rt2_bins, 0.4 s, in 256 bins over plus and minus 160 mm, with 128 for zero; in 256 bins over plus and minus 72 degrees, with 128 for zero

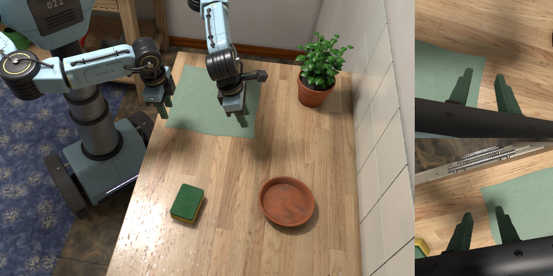R 474 128 996, 11 11 -99, -69 73 0, 36. L 634 295 1001, 24 24 -94, 74 -67 1, 36. Camera 1149 -195 1877, -48 33 -81, 57 82 0

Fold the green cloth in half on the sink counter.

0 128 129 125 128 127 129 172 130 127 126 129 129 124 172
